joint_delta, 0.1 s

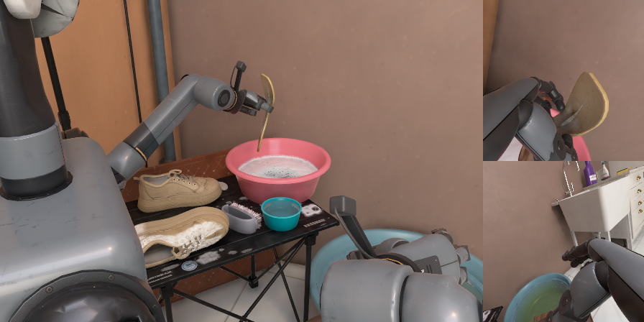R joints 6 50 5 142 -130 61 -98, 465 -86 763, 32 78 -54, 94 -32 10, 96, tips 17 -13 122, 29 106 123, 6 107 125, -18 107 121. L joints 9 52 32 87 -147 56 -91, 626 617 739, 88 -15 -45, -10 -99 12, 22, tips 17 -20 108, 26 -72 109, 6 -44 73, -13 -40 65. Torso joints 300. Camera 86 -448 1124, 35 84 -42, 92 -40 -3

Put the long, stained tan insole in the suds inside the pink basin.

R500500500500501500500500 L510480472453486442492498t500499499i500501500m500500500r500500499
